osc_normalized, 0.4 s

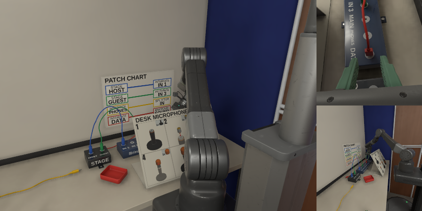R 605 -217 112, 1 67 -74, 100 -3 -2, 36. Base. Camera -358 388 631, 83 -45 -34, -48 -88 1

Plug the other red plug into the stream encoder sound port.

[0.042, 0.010, 0.167, -0.011, 0.246, -0.266, 0.35, 0.000, 0.000, 0.000]
